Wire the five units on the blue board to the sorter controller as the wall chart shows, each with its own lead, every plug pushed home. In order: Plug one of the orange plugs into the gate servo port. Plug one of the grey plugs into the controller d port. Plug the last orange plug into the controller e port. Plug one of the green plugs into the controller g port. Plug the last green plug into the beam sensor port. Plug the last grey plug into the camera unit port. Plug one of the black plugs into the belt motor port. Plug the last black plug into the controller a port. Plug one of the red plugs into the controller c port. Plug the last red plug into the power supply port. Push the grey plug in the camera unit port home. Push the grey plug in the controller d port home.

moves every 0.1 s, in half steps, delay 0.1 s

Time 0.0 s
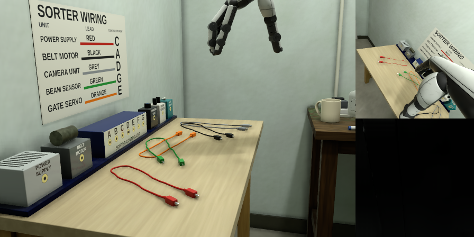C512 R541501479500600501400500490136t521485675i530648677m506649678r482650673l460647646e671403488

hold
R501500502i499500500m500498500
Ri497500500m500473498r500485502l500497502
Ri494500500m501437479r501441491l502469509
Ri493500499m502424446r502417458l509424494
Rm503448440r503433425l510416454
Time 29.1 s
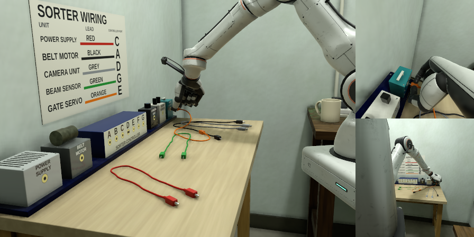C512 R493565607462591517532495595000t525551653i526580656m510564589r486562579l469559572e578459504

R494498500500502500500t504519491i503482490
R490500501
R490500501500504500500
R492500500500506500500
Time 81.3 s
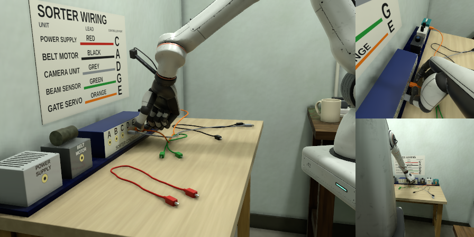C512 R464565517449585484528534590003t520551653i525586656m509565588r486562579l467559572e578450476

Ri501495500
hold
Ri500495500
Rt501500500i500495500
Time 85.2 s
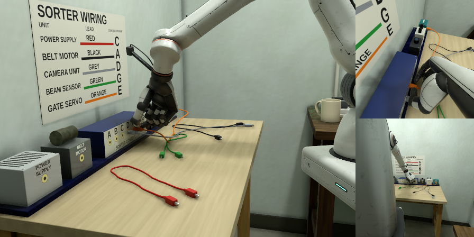C512 R463562519450585486534534588009t523544655i525587657m509563593r486559582l469559574e578450476

R530478488506460498500m499500507l501498507
R526482483508448500500m500500503r500499506l501499506
R524486481510444499500m500500503
R520488482509446502500r500500502l500500503
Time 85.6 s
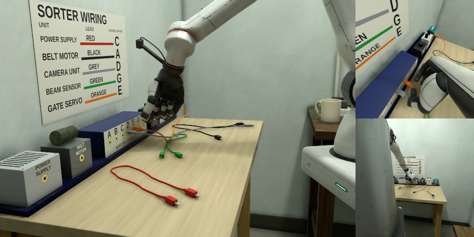C512 R469557515456587476507530595010t524544654i525589657m509561603r486557592l470556582e588446475

R518490481507446502500
R518492483507450502500
R514494484507454504500
R512494484505458505500
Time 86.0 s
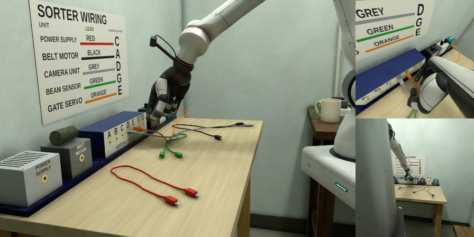C512 R474556510468588466468523592010t524544654i525589657m509561605r486557594l470555585e596443475

R512496484505460505500
R510496485503464503500
R510498485503466503500
R509498487503464505500
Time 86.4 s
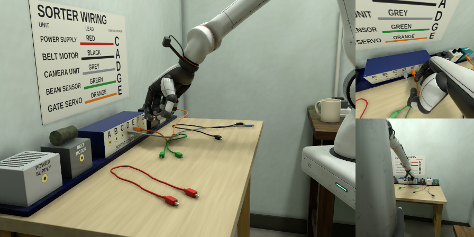C512 R477556507477589461441518578010t524544654i525589657m509561605r486557594l470556585e599443475

R509498485502466506500
R510500485501464504500
R510500483502462506500
R509500481502458506500
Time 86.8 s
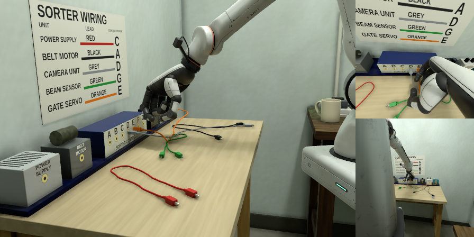C512 R479556503485590459421514560010t524544654i525589657m509561605r486557594l470556585e599443477

R509502479502454506500
R510504477500450508500
R512504476498448509500
R512506474498444509500
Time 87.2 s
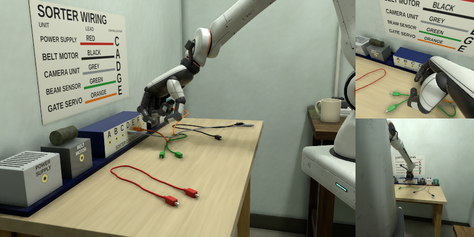C512 R482556499496591458405509529010t524544654i525589657m509561605r486557594l470556585e596444479

R510510475496444509500
R511514472496442509500
R511516472496444507500
R512518474493446506500
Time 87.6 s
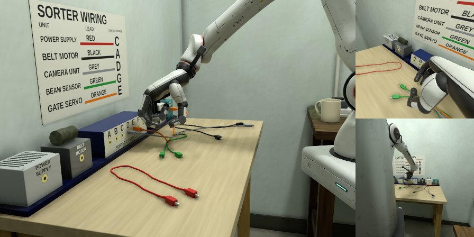C512 R485559493507591460401502486010t524544654i525589657m509561605r486557594l470556585e589447485

R511522478493450506500
R509522481493456504500
R506522484494466502500
R505520488496476501500
